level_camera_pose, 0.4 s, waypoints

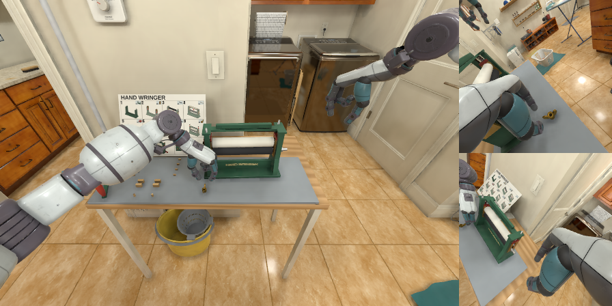R 347 264 532, 0 100 0, -45 0 89, 24, tips 21 27 153, 22 89 154, 9 54 92. L -98 527 520, 1 100 0, -100 1 8, 14, tips 22 -33 153, 23 -83 155, 8 -54 92. Base. Head -4 38. Camera 591, 0 62 79, 100 0 0
R587566383500600500455500589024t500500500i500500500m500500500 L476632380501600500400501508014t500500500i500500500m500500500 B500500500 E500500

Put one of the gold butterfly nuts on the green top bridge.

R587566383500600500455500589023t500501500 L475632380500600500400500510014i499500499
